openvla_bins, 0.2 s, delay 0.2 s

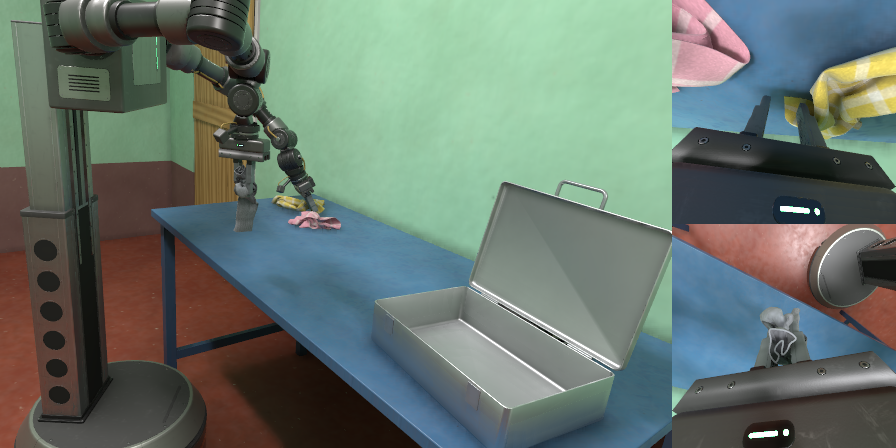R -220 -85 1216, -7 95 30, -96 -14 22, 16. L -89 -64 1957, 38 82 42, -33 -31 89, 37. Base. Camera 541, 8 -95 -29

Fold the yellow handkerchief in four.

128 128 128 128 128 128 30 130 129 131 128 128 128 87 128 128 128
